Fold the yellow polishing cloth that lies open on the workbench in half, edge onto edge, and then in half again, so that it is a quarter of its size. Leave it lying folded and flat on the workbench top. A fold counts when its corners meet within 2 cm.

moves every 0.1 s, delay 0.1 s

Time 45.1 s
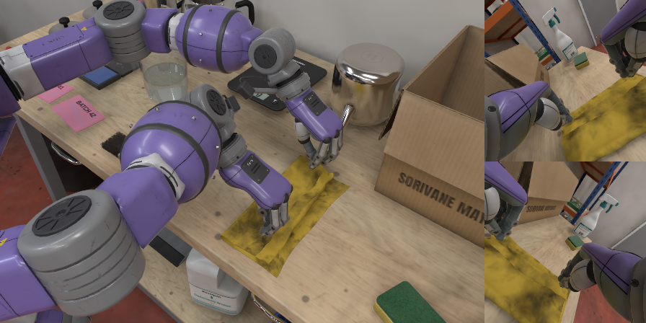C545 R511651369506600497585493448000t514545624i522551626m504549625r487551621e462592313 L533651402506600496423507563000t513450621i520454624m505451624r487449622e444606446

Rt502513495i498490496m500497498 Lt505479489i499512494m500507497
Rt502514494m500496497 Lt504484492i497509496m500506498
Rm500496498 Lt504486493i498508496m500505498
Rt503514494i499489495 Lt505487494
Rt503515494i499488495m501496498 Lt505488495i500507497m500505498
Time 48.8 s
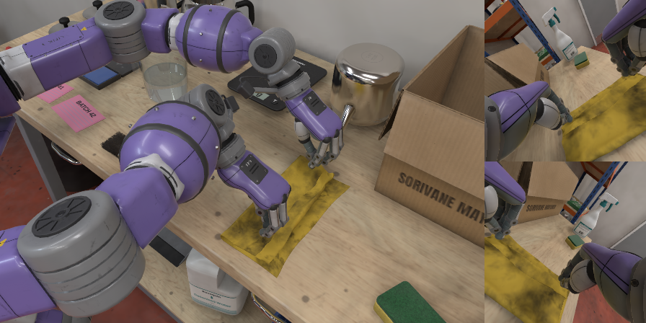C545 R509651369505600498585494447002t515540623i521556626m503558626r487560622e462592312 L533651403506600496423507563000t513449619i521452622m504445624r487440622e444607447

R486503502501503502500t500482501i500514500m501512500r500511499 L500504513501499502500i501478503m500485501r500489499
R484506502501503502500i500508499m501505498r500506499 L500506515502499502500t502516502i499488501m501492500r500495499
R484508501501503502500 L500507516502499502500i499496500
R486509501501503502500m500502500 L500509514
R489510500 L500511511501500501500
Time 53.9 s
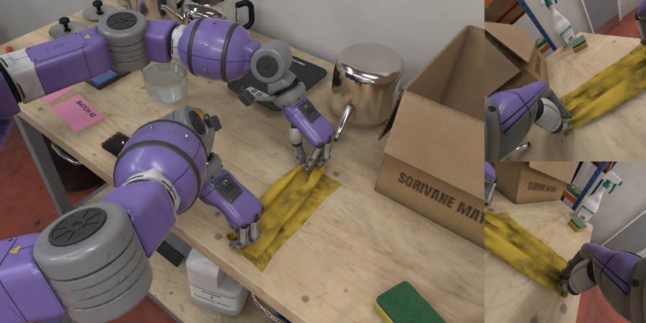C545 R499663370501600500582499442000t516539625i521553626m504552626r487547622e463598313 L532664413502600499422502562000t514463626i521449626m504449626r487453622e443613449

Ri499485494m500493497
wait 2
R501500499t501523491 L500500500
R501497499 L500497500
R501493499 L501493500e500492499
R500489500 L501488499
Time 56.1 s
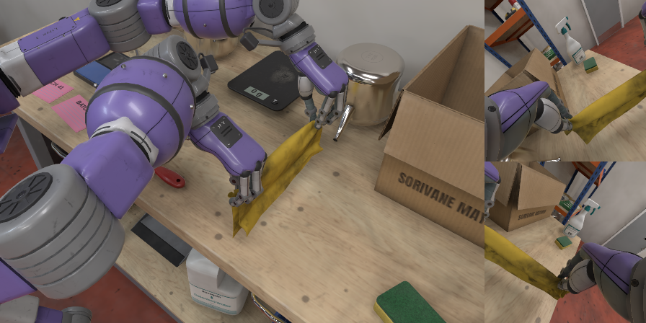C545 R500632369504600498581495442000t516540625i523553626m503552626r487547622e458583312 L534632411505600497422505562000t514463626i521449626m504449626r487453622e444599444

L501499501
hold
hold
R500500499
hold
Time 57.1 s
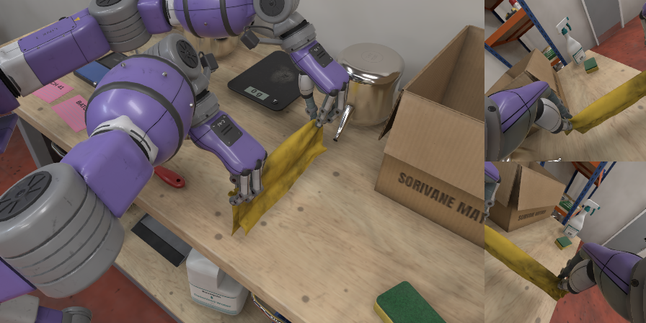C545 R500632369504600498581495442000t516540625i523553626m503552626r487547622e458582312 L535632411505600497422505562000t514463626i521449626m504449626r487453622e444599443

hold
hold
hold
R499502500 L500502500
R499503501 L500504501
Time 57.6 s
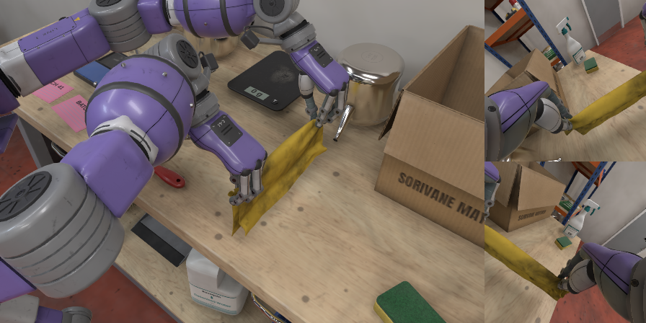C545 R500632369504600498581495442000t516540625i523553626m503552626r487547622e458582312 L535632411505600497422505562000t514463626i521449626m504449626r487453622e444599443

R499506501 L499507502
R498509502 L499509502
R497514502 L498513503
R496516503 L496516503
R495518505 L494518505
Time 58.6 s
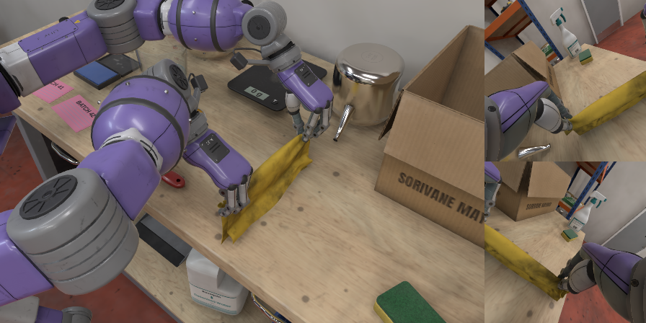C545 R494646374504600498581495442000t516540625i523553626m503552626r487547622e460588316 L529646416505600497422505562000t514463626i521449626m504449626r487453622e439605452

R486513512 L486515512
R486514512 L485517512
R487513512 L486514512
R486512512e501512511 L486514512
R487511510e502516509 L487512511500500501500
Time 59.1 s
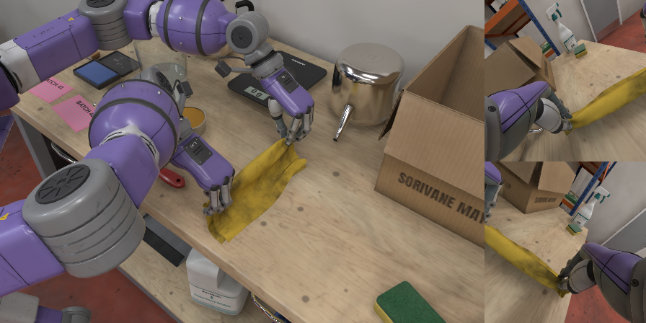C545 R486653381504600498581495442000t516540625i523553626m503552626r487547622e460592323 L521654423505600497422506562000t514463626i521449626m504449626r487453622e431609462

R488510510501500501500 L488510510e489501509
R491506508e501507507 L490506508
R493505507 L492505506
R494506504500500501500 L494508505501500501500
R497502504 L498501504
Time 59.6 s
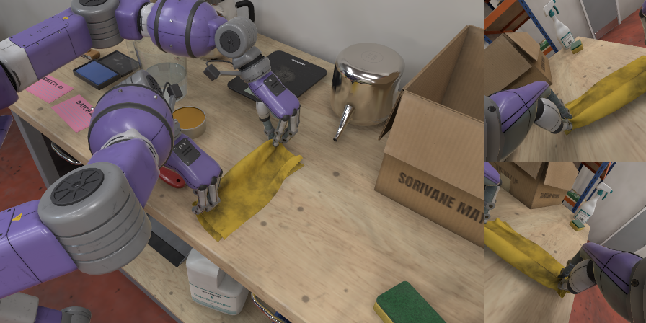C545 R482657385503600498581496442000t516540625i523553626m503552626r487547622e461596326 L517658426504600497421505562000t514463626i521449626m504449626r487453622e427610465

L499500502
R499500500
L500500500
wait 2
R500502500 L500501500
R500504500 L500503500500500501500
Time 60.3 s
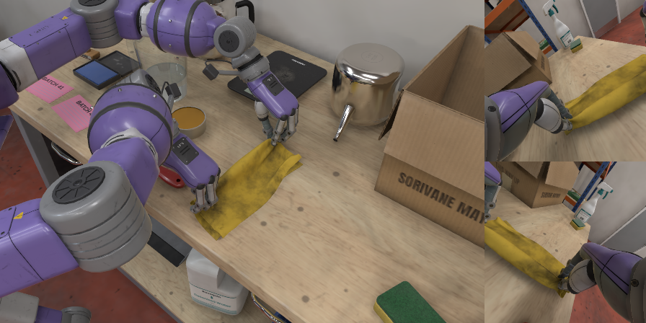C545 R481657385503600499581497442000t516540625i523553626m503552626r487547622e461597327 L516658427504600498421504562000t514463626i521449626m504449626r487453622e426610466

R499507500 L500506500
R499509500501500501500e503512498 L501508500501500501500
R499511500 L501509500
R500511500501500501500e504516498 L501509499501500501500
R500507500 L500506500
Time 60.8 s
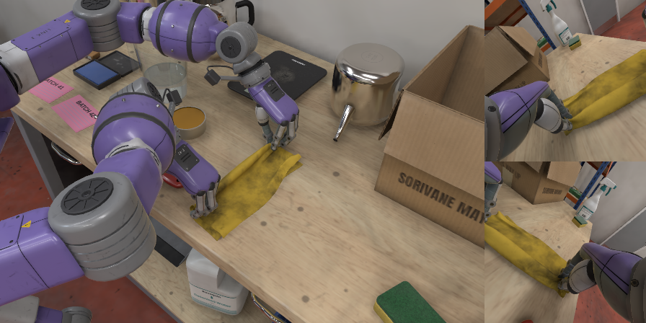C545 R481662386502600500582498442000t516540625i523553626m503552626r487547622e462602327 L516662427502600499421502562000t514463626i521449626m504449626r487453622e427612465

R499506500 L500505500
R499504500
L500502500
R500502500500500501500
hold
hold
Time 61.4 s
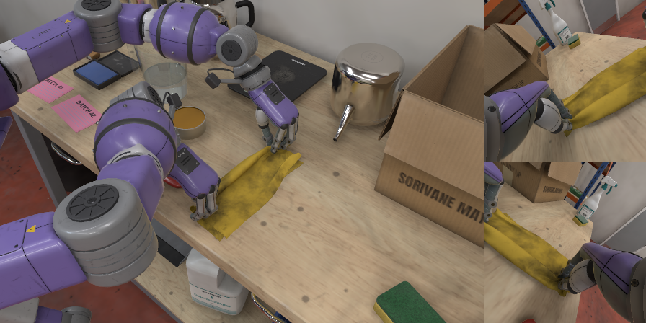C545 R481663386502600500581499442000t516540625i523553626m503552626r487547622e462603327 L516663427502600499421502562000t514463626i521449626m504449626r487453622e427612465

hold
Rt500513495i497493497m501500498r500506501 Lt502484494i499506497m500500498r500494501
Rt499494499i498509500m501511500r499517502 Lt501502498i500488501m499487500r500485501
Rt499482499i499519499m500516500r498526502 Lt501515499i500480500m500482500r500477500
Rt500478500i499518500m500519500r500518499 Lt501519500i500482500m500485500r500484500
Rt500484500i500513499m500512500r502509498 Li500487499m500489500r501492499
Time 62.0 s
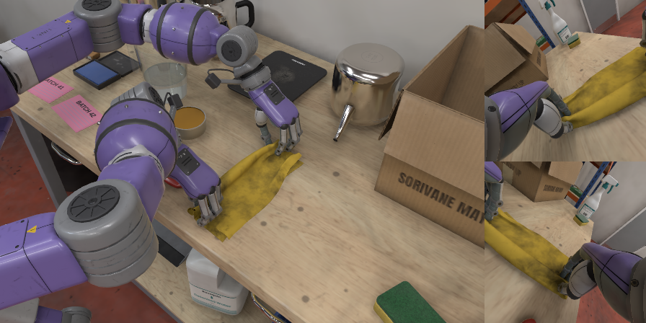C545 R481664386501600500581499442027t515526624i521569626m504568625r486571623e462604327 L516663427502600499421502562027t515474624i521432626m504432626r487432622e427612465

Rt500494500m500507500r502503498 Lt500506500r501494499
Rm500502500 Lt500501500i500498500m500497500
Rr500501500 Lr500497500
hold
Ri500499500 L500500500
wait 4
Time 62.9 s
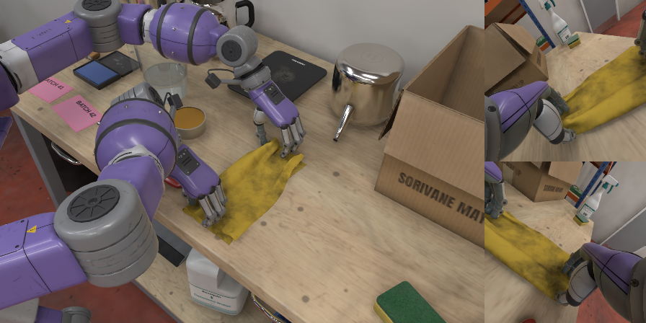C545 R481663386501600500581499442038t515520624i521573625m504574625r488574622e462604327 L516663427502600499421502562038t515480625i521427626m504426625r488426622e427612465

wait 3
L500501500
L500501500501500501500
L500501500
L500501500501500501500
hold
hold
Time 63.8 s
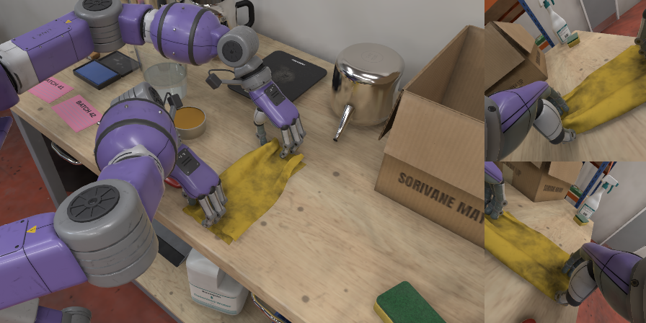C545 R481663386501600500581499442038t515520624i521573625m504574625r488574622e462604327 L516664427501600500421500562038t515480625i521427626m504426625r488426622e428612464

Lt500505500i500495500m500495500r500495500
Lt500510500i500488499m500488500r500489500
Lt500510500i499486499m500486500
Li499489499m500488499
Li500498500
Li500503501
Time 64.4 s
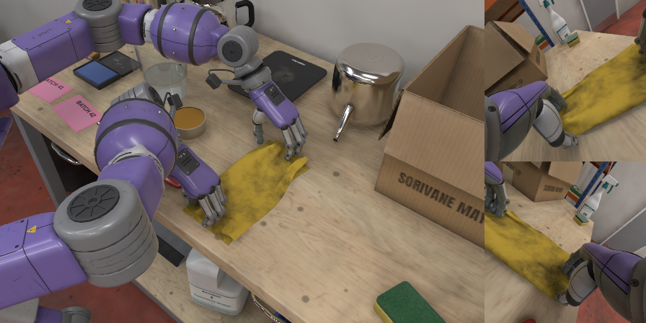C545 R481663386501600500581499442038t515520624i521573625m504574625r488574622e462604327 L516664427500600500421500562063t515490625i520412625m504412625r488416622e428612464

Lm500499501
Li500503500m500501501
Lm500502501
Lm500503501
Lm500504500
Lm500504500
Lm500503500
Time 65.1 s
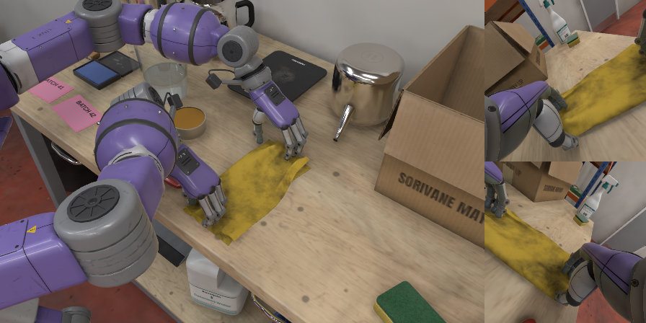C545 R481663386501600500581499442038t515520624i521573625m504574625r488574622e462604327 L516664427501600500421500562061t515491625i521416625m504413625r488415622e428612464

Lm500503500
hold
L500500500
R500499500 L500499500
R500497500 L500496500
R500495500 L500492500
R500493500 L500489499m500499500
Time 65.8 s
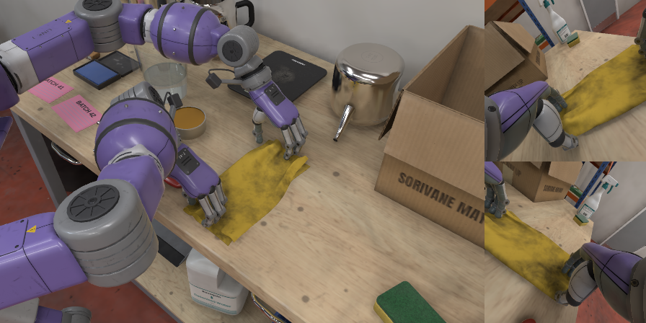C545 R481663386501600500581499442039t515520624i521573625m504574625r488574622e462603326 L516663427500600500421500562059t515491625i521416625m504417625r488415622e428611464

R501491500 L500488499
R501489499501500501500 L502490498
R501487499 L504492497
R501487499 L507495495
R501487499500499500500 L510496492
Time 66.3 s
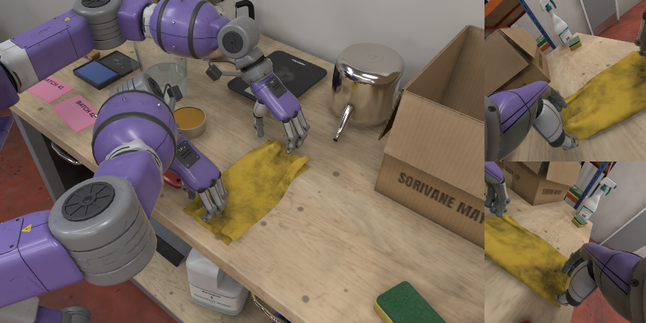C545 R481658385500600501581500442039t515520624i521573625m504574625r488574622e462601325 L517658426500600500421500562060t515491625i521416625m504416625r488415622e428610464

R502488499500497500500 L512499490
R503489498500495500500 L510503491
R504490498500493500500 L507507494e506500494
R505490497500491500500e498484490 L505510496499500499500
R507489497500489500500 L504510497
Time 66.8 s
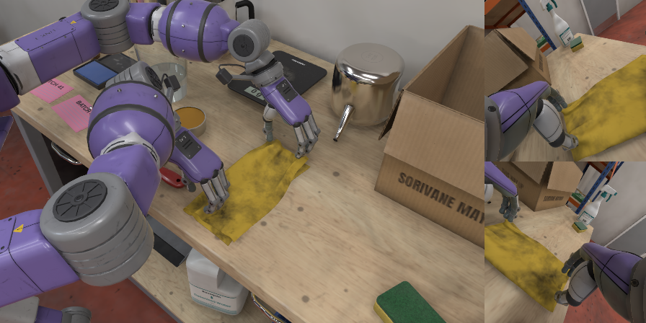C545 R482652385500600501586500449039t515520624i521573625m504574625r488574622e461595322 L522659422500600500421500562060t515491625i521416625m504416625r488415622e433610459

R509489496500486500500 L503510499
R509489497500485500500 L502506500
R508491496500486500500 L501507500
R507492497500487500500 L500505499
R506494498500489500500 L500504499
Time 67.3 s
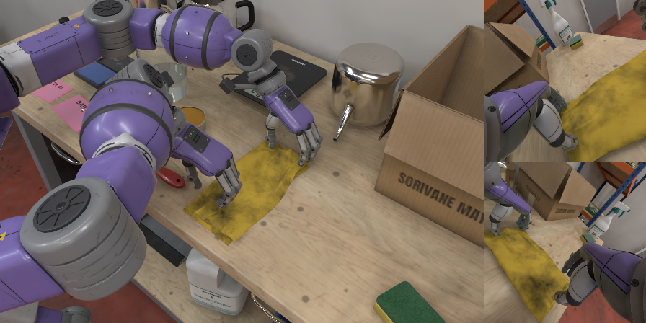C545 R486647383500600501595500468039t515520624i521573625m504574625r488574622e461592315 L523663422501600499421501562060t515491625i521416625m504416625r488415622e434612459

R505496499500492500500 L500502500
R503497499500494500500
R502499499 Li500499500
hold
L500502500
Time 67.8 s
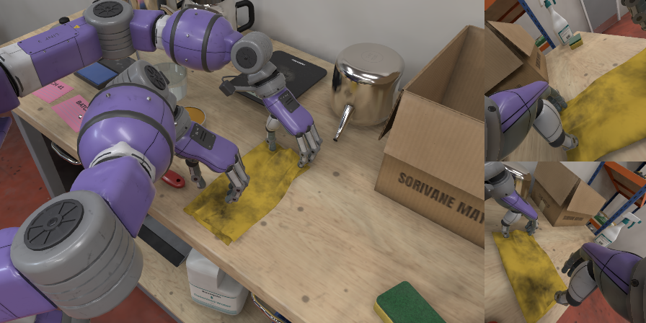C545 R488645382500600501598500482039t515520624i521573625m504574625r488574622e462591311 L523664421501600499421501562060t515491625i521416625m504416625r488415622e434612459

hold
R500500500
Ri500501500
Rt500497501i499505502m500495498r500499500
Rt500487502i498516502m500483487r500488495 Li501500501
Rt500478501i496523500m501471467r501470476
Rt500476499i495522498m502478459r502469457 Li501500500
Rt500481497i496516497m502490467r499483456
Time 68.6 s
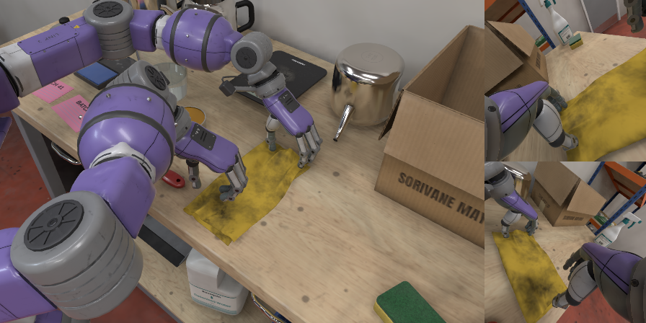C545 R488645382500600501598500482050t515507626i519589627m505554609r490557613e462591311 L523664421501600499421501562060t515491625i521416626m504416625r488415622e434612459

Rm501498483 Lm500499501
Rm500500493r502499491 Li500499500
Rr501500495
Rt500502501i500497501 L500501500
R501500501500499500500t500508501i500492501 Lt500499499
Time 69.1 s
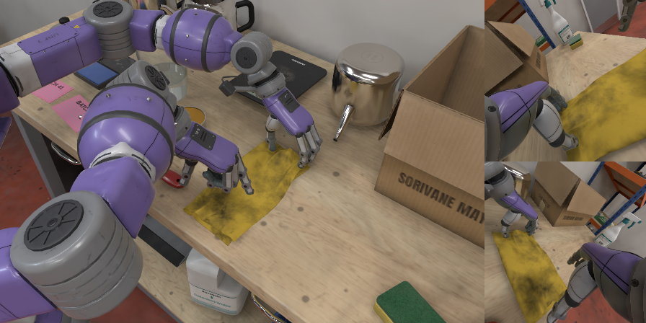C545 R488645382500600501598500482071t515488623i515604624m506544574r490539568e462591311 L523664421501600499421501562060t515491625i521416625m504416626r488415622e434612459

R501500501501498500500t500511501i500488501 L501500500
R502500500501497500500t500513501i500491500 L501498500
R503500499501496500500i500495499 L500496500t500501501
R505500500501494500500i500493499 L500494500t500501501m499500500
R506500501502493500500t500503498i500490499 L500493500
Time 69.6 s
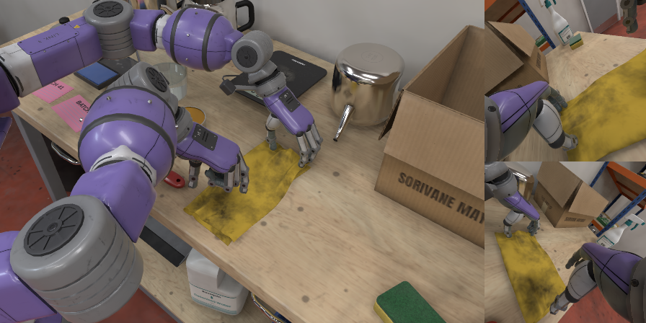C545 R489645382500600502599500487048t515504625i515590626m506544574r490540566e462592309 L523663422501600499421501562060t515491624i521415626m504415626r488415622e434612459

R507500502502491500500t500508499i500490499 L500491500m500501499
R507500502503490500500t500510500i500489500 L500490500
R508500502503489500500t500511500i500495500 L500490500500499501500
R509501502503488500500t500510500i500496500e500503487 L500490499500498501500e500491499
R511501502504487500500t500502500i500496500 L500489499500498500500
